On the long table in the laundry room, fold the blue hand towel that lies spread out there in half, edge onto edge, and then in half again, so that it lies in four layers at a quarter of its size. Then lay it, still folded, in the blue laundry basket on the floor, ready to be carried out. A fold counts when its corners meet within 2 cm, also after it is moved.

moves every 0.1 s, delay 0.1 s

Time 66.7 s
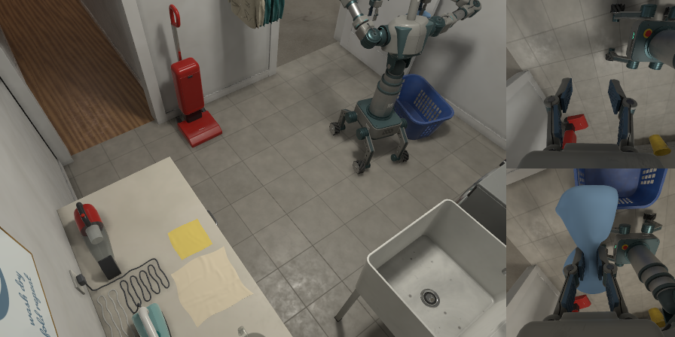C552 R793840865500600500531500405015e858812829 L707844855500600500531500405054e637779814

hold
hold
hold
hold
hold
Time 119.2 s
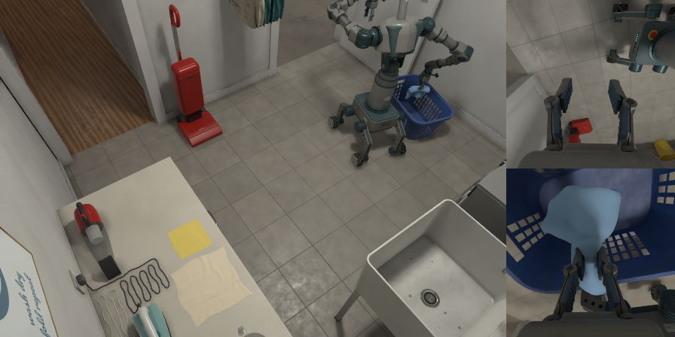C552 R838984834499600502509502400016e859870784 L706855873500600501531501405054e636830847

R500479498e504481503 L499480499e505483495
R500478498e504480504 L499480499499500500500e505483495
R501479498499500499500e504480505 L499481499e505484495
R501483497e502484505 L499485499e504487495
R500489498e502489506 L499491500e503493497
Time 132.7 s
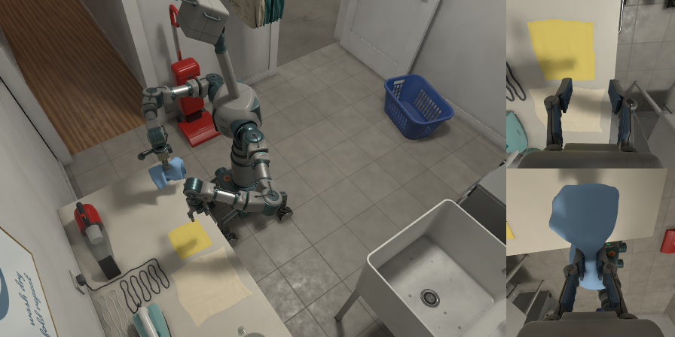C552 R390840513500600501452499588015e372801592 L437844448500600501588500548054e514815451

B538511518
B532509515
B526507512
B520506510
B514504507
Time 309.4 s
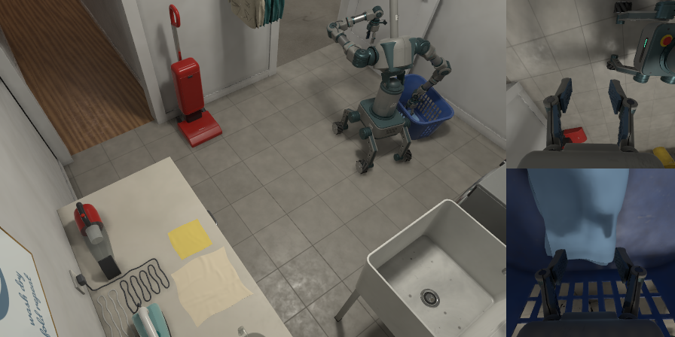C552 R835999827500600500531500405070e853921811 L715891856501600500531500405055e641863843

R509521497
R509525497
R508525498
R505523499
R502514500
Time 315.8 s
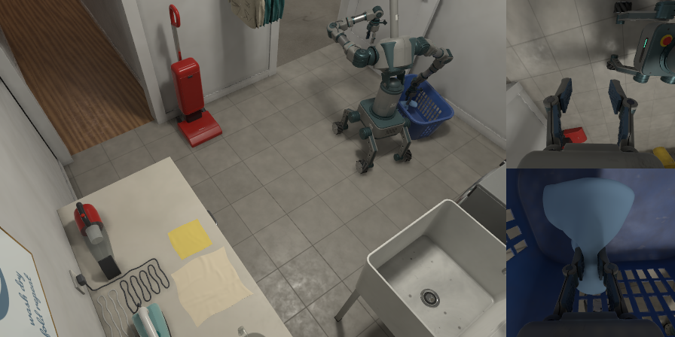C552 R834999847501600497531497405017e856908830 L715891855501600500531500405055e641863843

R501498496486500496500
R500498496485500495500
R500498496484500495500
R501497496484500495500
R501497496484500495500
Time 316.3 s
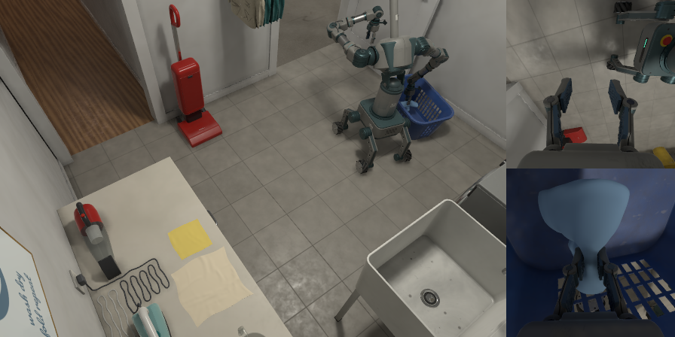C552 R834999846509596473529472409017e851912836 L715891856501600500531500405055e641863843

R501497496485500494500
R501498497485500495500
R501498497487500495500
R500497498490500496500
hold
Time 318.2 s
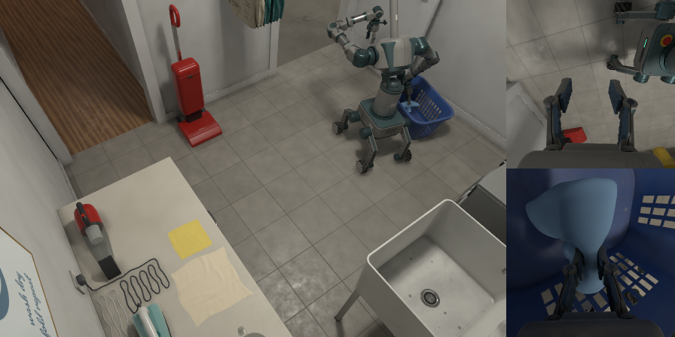C552 R835999844518582445524442422017e841921841 L715891856501600500531500405055e641863843

R504494501505499489500
R505494501506500487500
R505494501507500487500
R504494501507500487500
R503495501506500489500
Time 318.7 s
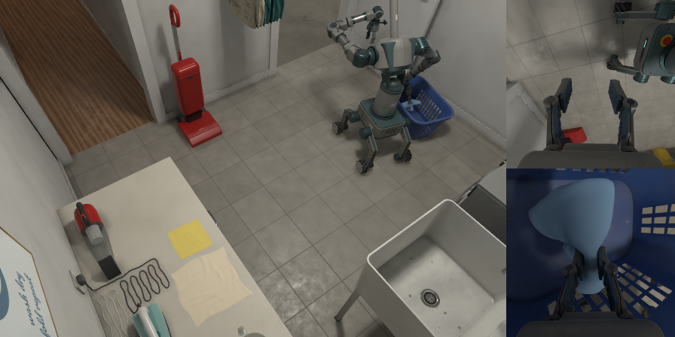C552 R837999844536582456515448416017e842919842 L715891856501600500531500405055e641863843

R502496501505500491500
hold
R500497499502501498500e498500503
hold
hold
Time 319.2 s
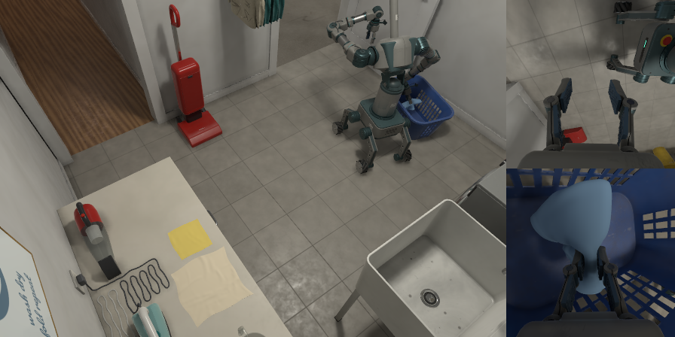C552 R838999845544581461511452413017e841919842 L715891856501600500531500405055e641863843

hold
hold
hold
hold
R500498500501501499500
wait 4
R500507498500501501500
R501517496500502503500
R503520491501501504500
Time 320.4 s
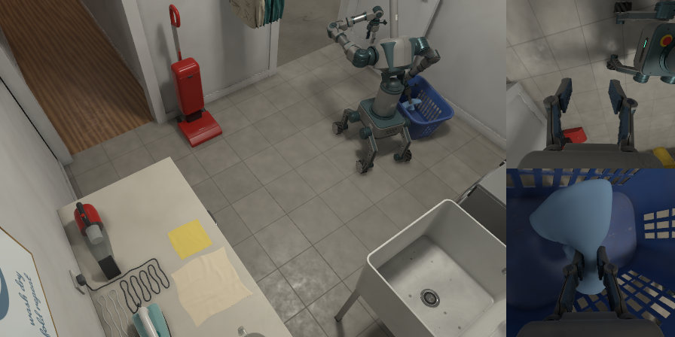C552 R838999845543581461511452413017e841919843 L715891855501600500531500405055e641863843

R506518487502500504500
R508516484502500505500
R508516483502500505500
R507515484505500506500
R507515485507499508500
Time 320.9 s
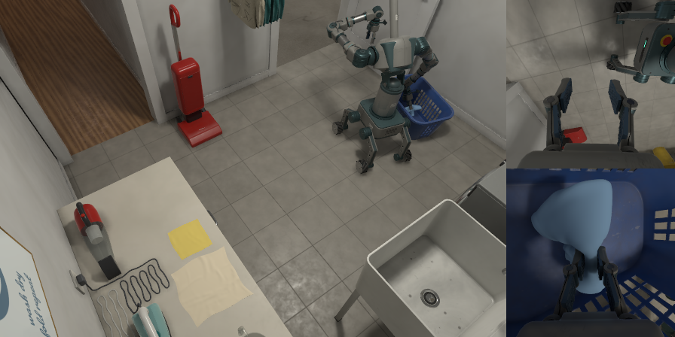C552 R841999838536585461515454413017e839925838 L715891856501600500531500405055e641863843

R508516485509498509500
R507516485510498509500
R507515486510498509500
R507514487510498510500
R505513488511499510500
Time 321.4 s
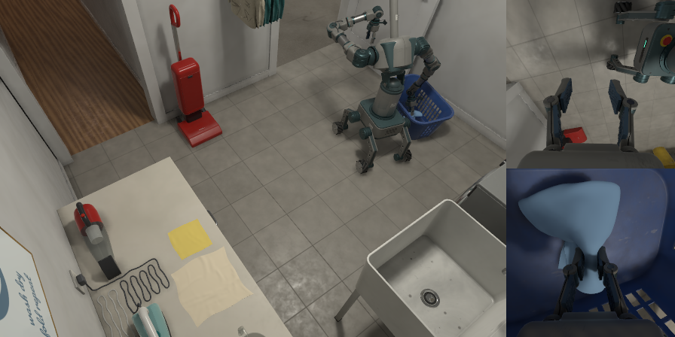C552 R845999830523594474523469408016e841927830 L715891856501600500531500405055e641863843

R504511491511499509500
R504509492511498509500
R503509493511498509500
R503508493510499509500
R502507493509499507500
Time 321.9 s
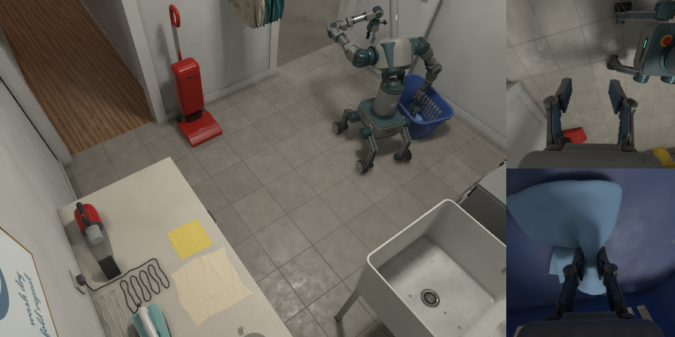C552 R848999825507599492529490405016e842929822 L715891855501600500531500405055e641863843

R502503497506499504500
hold
hold
R499500500
hold
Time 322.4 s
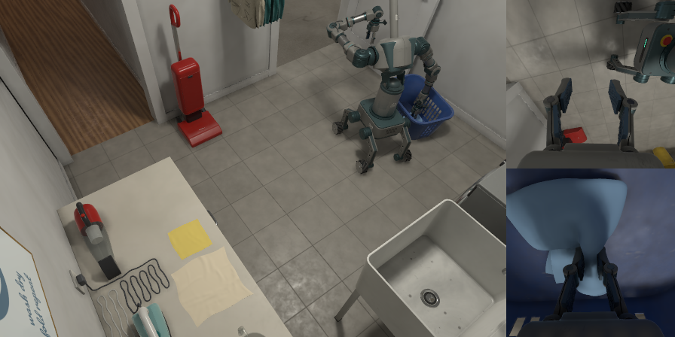C552 R849999823500600499531499405016e840931821 L715891855501600500531500405055e641863843

R499499500501500500500
hold
hold
R494496496501501501500
R494490500502500501500
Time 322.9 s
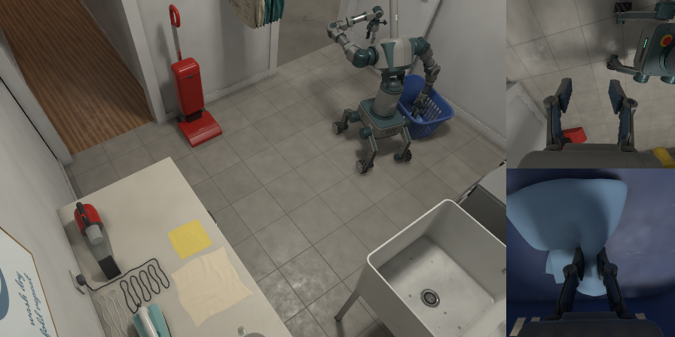C552 R849999823500600500530500405016e840932822 L715891855501600500531500405055e641863843

R496486503
R498484506503499500500
R496480506505500501500e518486473
R495472508506500502500e521481471
R493470511509500503500e519481471
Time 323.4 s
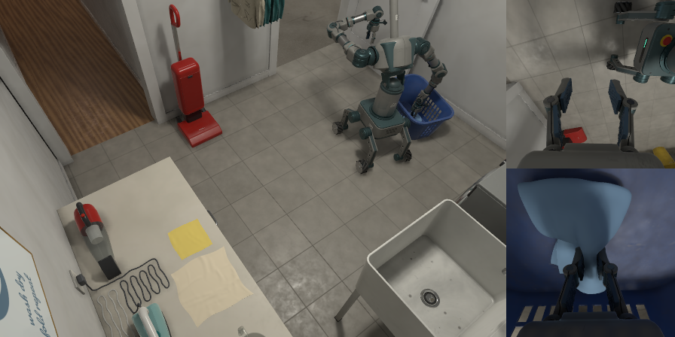C552 R847999825499600503530503405016e849926810 L715891856501600500531500405055e641863843

R491473512512500504500e513486467
R490477511515500505500
R491478511516500505500
R492480511516500504500
R492482510516500504500
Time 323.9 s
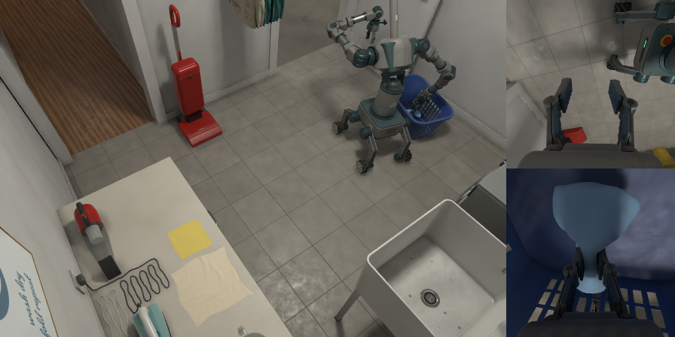C552 R843999831493597522530523407016e856918792 L715891856501600500531500405055e641864843

R493485509516500505500
R493487508516500505500
R494490507516500505500
R495492506516500505500e489507488
R495494505514500504500e493507497
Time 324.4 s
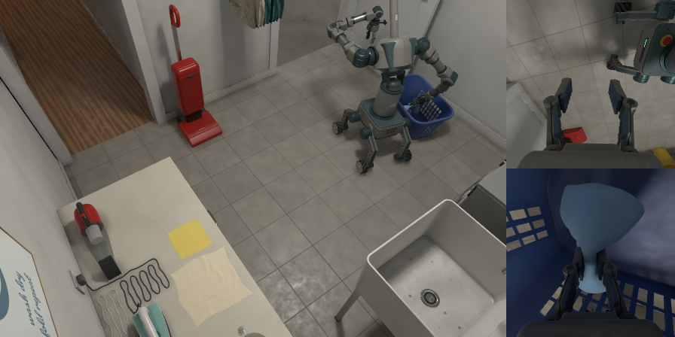C552 R839999835485587547527549417016e851918776 L715891856501600500531500405055e641864843

R496494505513500503500e495506500
R497496503509500503500
hold
hold
R500498500501500500500
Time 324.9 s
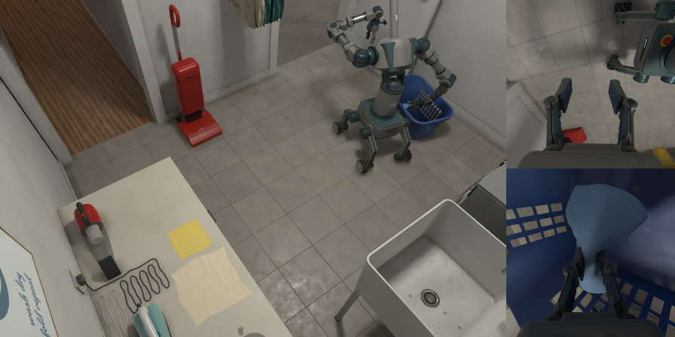C552 R838999837480577561524564427016e849921775 L715891856501600500531500405055e641863843

hold
hold
hold
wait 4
R496499511502500501500
R493500523504500501500e499508517
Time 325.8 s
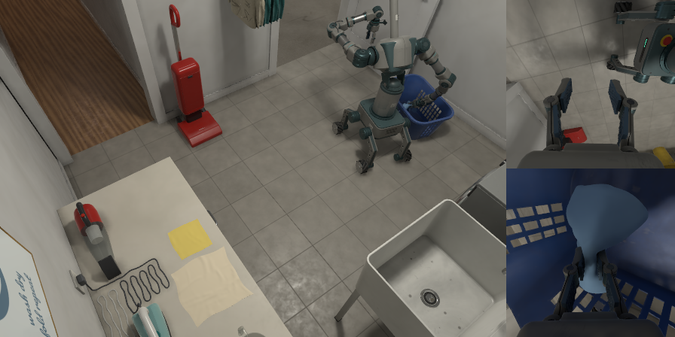C552 R838999837480576561524564427016e849921775 L715891856501600500531500405055e641863843

R491501530504500501500e499510523
R492502530503500501500e498510522
R491501530504500501500e495511520
R491501529504500501500
R491501531504500501500
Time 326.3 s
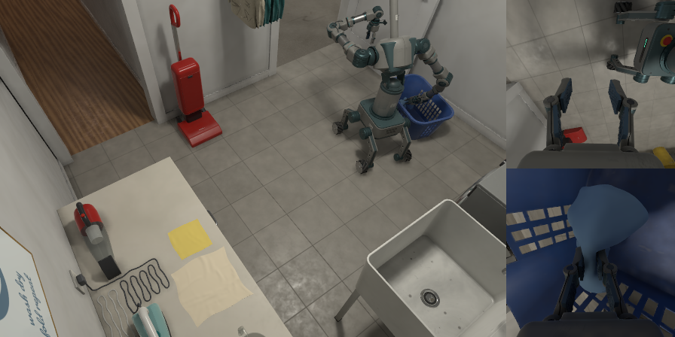C552 R833999852479573565522569431015e848925785 L715891856501600500531500405055e641864843

R492503527503500501500
R495510513503500501500
R500517498
R504520486500500500500
R506519480498500499500
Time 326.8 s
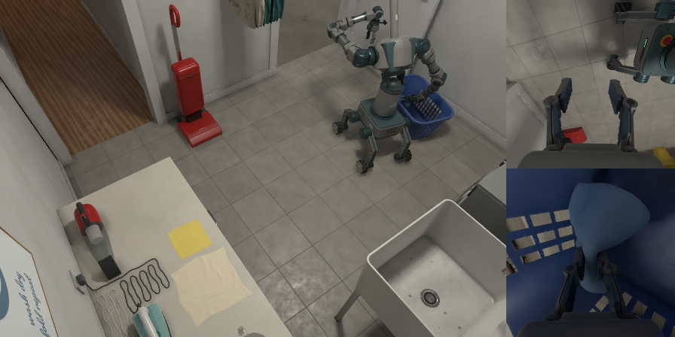C552 R831999861478569569521572434015e843932794 L715891856501600500531500405055e641863843

R508517476494501497500
R508516473489501496500
R509515472487500496500
R509514473486500496500
R507511477485500495500
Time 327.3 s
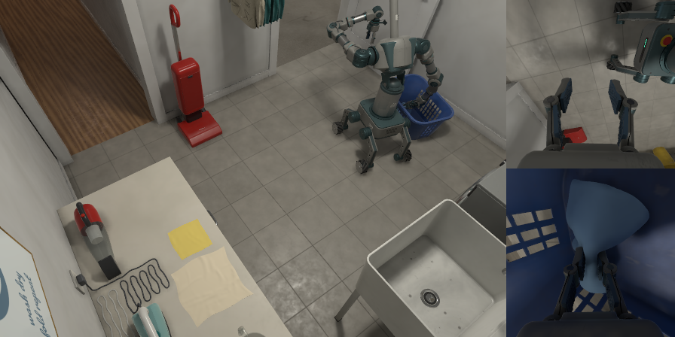C552 R835999849481579559524562425015e840935795 L715891855501600500531500405055e641863843

R505508481485500495500
R505506484485500495500
R505506485485500495500
R504506486485500496500
R503505485485500496500
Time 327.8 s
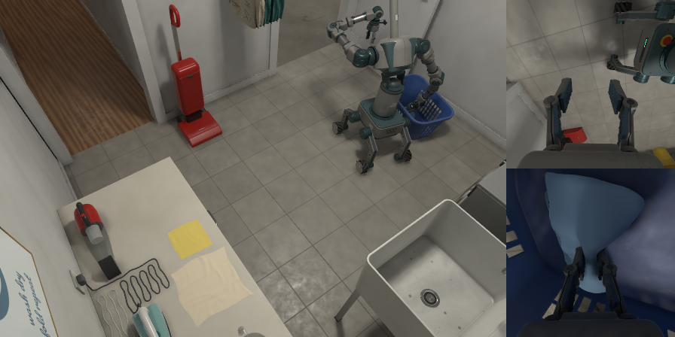C552 R838999839489592537528539412015e842933797 L715891856501600500531500405055e641863843

R505505485485500495500
R503505485485500495500
R504504487486500496500
R503502489488500496500
R503499493493500497500
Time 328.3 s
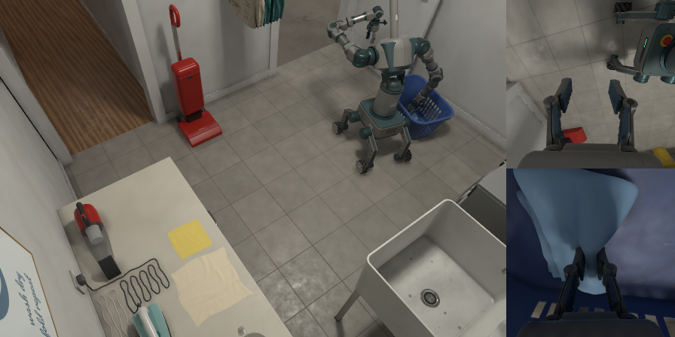C552 R840999831496599513530513406015e842932808 L715891855501600500531500405055e641863843

hold
R499498499498500500500
hold
hold
hold
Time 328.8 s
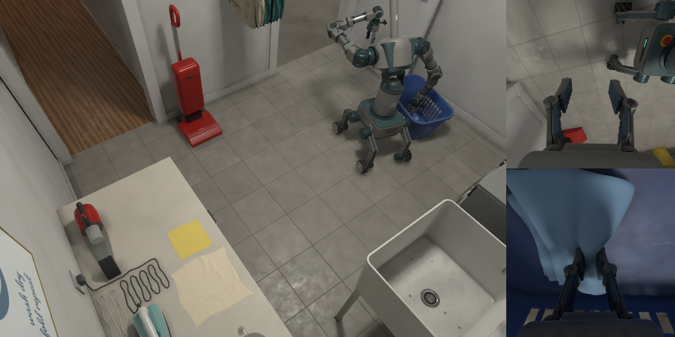C552 R841999830498600506530506405015e842932812 L715891856501600500531500405055e641863843

R498497499
hold
R498496500496500499500e500500501
R497493502492500497500e501498508
R496490503489499496500
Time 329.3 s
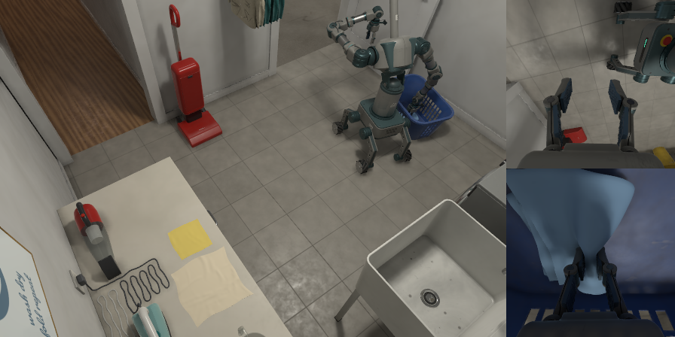C552 R841999830499600503530503405015e842932812 L715891855501600500531500405055e641863843

R497489504487499495500
R497488504486500495500
R497488505486500496500
R497488506486500496500
R497489506486500495500
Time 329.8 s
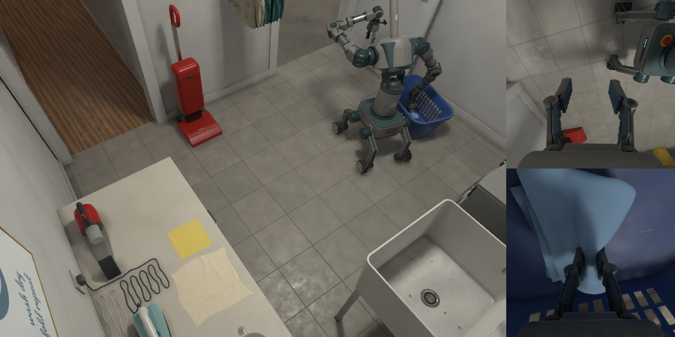C552 R839999832507598480530479407015e842930819 L715891856501600500531500405055e641863843

R497490506485500495500
R498490506486500495500
R497489507486500495500
R498489507486500495500
R497489507486500496500
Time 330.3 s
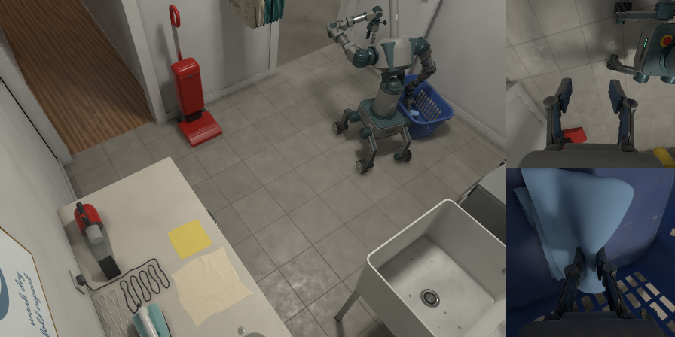C552 R838999836514589457527454415014e836933828 L715891856501600500531500405055e641863843

R498490506488500496500
R498492504491500497500
R499494501495500498500
hold
hold
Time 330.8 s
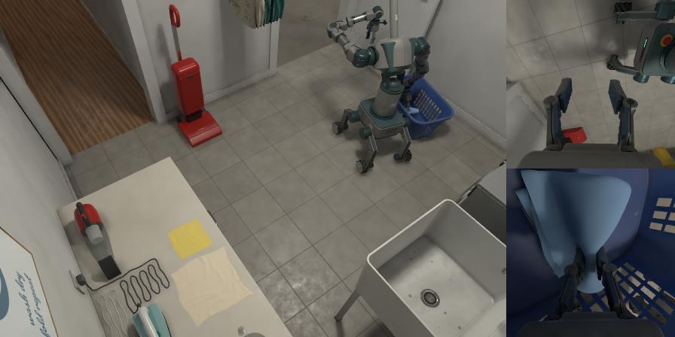C552 R837999839518581444525441423014e826937834 L715891856501600500531500405055e641863843

hold
hold
hold
R499497499
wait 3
R500493500495499498500
R500490502490499496500
R500488503489500496500
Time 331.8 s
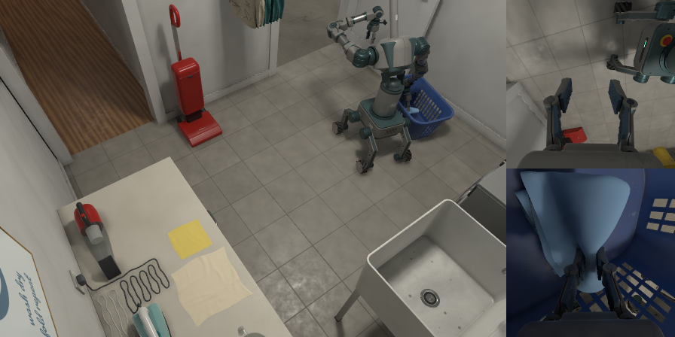C552 R837999839520578441524437426014e824937834 L715891855501600500531500405055e641863843

R499489501492500497500e455511512
R499491499e476505506
Re490502502
hold
hold
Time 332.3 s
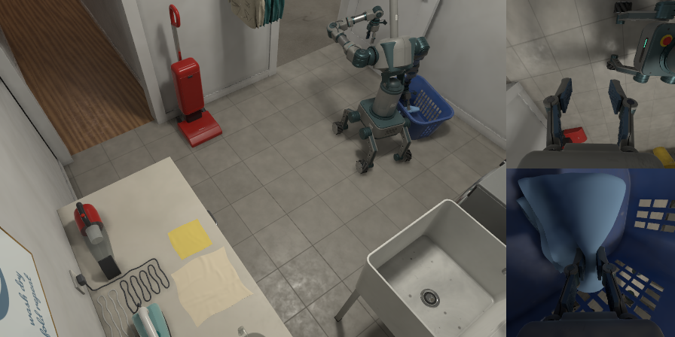C552 R838999840522572434522430432014e808941839 L715890855501600500531500405055e641863843

hold
hold
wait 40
R501502492502500500500e516498493
R503508485505500502500e527497486
R505512481507501503500e526497483
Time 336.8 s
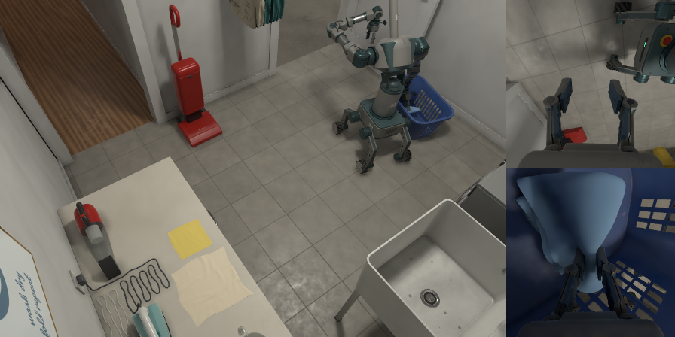C552 R838999838522573436522432430014e811941838 L715891856501600500531500405055e641863843

R504512484509501503500e522497483
R504511486511500503500e527494482
R503509490513500504500e530490483
R502507491514500505500e529489483
R502506492514501505500e524490483
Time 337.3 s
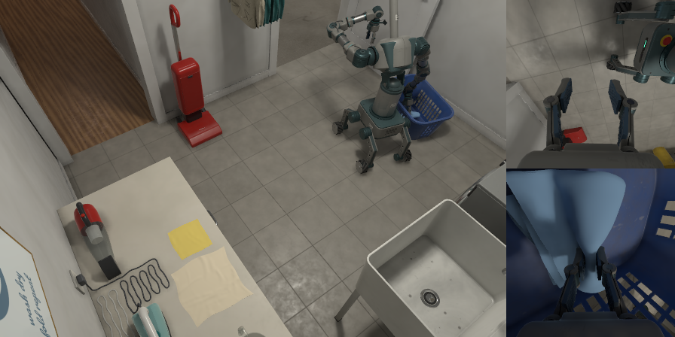C552 R840999831517585450526448419014e827938829 L715891855501600500531500405055e641863843

R502505493514501505500e521491484
R502505494514500505500e517492485
R501504495515500505500e515493486
R501503496515500504500
R502503496514500504500
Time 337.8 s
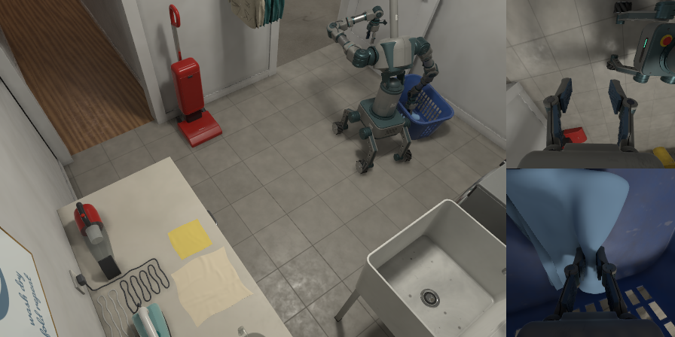C552 R841999828509596473529472409014e838933821 L715891856501600500531500405055e641863843

R501503496514500505500
R500502496513500504500
R500501497512500503500
R500499498507500502500
R500498499503500501500
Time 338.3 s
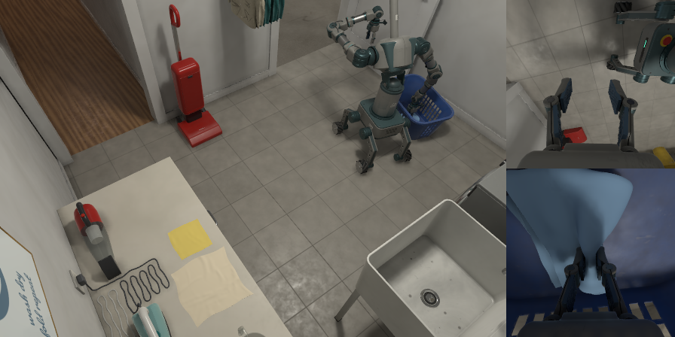C552 R841999826502600494530494405013e842932814 L715891855501600500531500405055e641863843

hold
R499498500501500501500
hold
R500498500502500500500
hold
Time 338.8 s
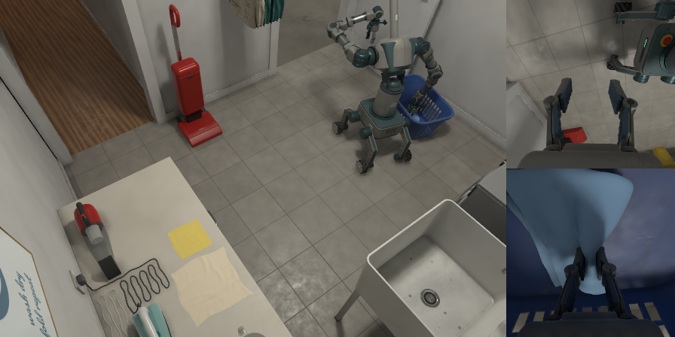C552 R842999826501600496530496405013e843931813 L715891856501600500531500405055e641863843

hold
hold
hold
hold
hold
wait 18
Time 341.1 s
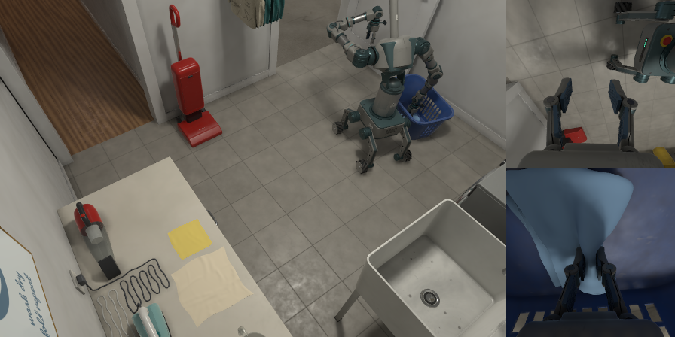C552 R842999826501600496530496405013e843931812 L715891856501600500531500405055e641863843

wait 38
R499494499496500499500
R499491499491500497500
R500489499487499496500
R499488498486500495500
R499488499485500495500
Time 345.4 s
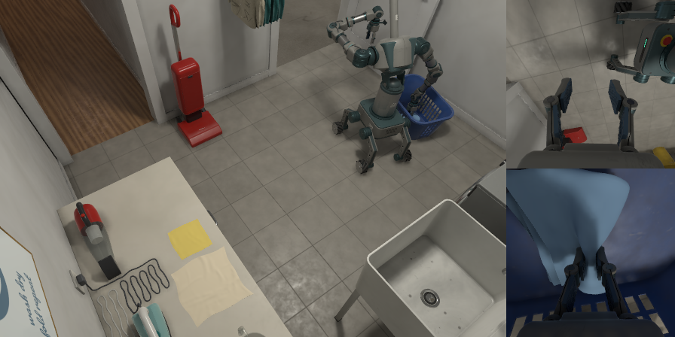C552 R842999826505598483530482406013e843930816 L715891856501600500531500405055e641863843

R500488499485500495500
R500488499485500495500
R499487499485500495500
R499487499484500495500
R499487499484500495500
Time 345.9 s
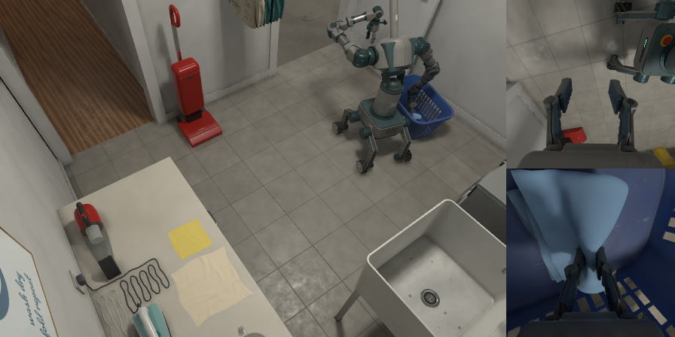C552 R841999825514590458527456415013e840931823 L715891856501600500531500405055e641863843

R498487500485500495500
R499487500485500495500
R499488500485499495500
R498489502485499495500
R497488507487500495500
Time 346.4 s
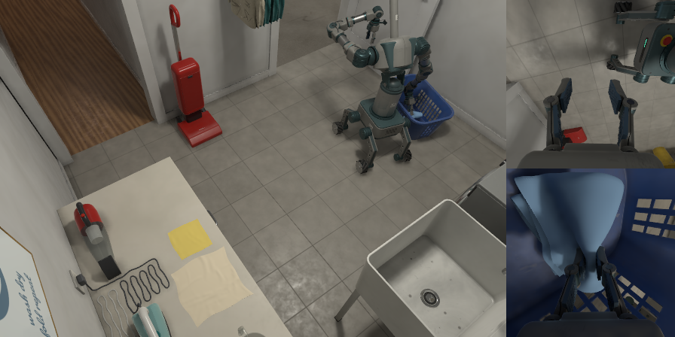C552 R841999825521574436523432430013e831935829 L715891856501600500531500405055e641863843

R496487510489500496500
R496490507493500497500
hold
hold
hold
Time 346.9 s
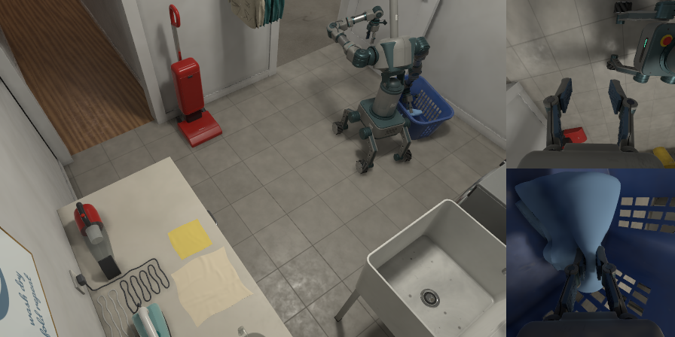C552 R840999828524564426519423439013e813942835 L715891856501600500531500405055e641863843

hold
R500495499499500500500
hold
R499495498
hold
hold
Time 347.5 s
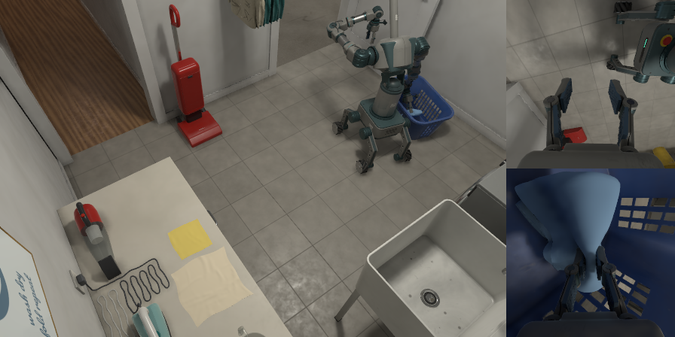C552 R840999829523563426520423440013e812942835 L715891856501600500531500405055e641863843

hold
hold
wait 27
Re500502496
hold
R500495498499500499500
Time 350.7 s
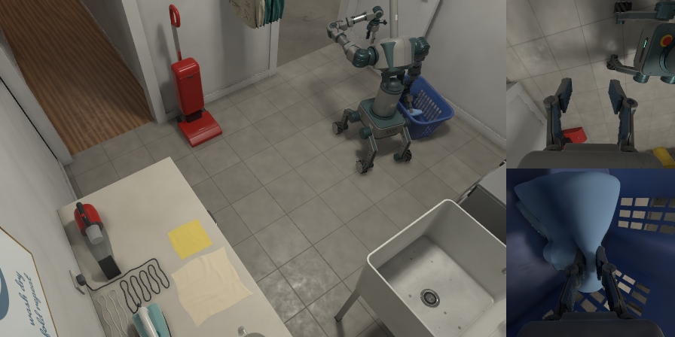C552 R840999828523563426520423440013e813942834 L715891856501600500531500405055e641863843

Re495502498
R499497497500500500490e498502495
R502503491502500500500e494503497
R502508486503499500500e482504502
R503509483503499500500e488504498
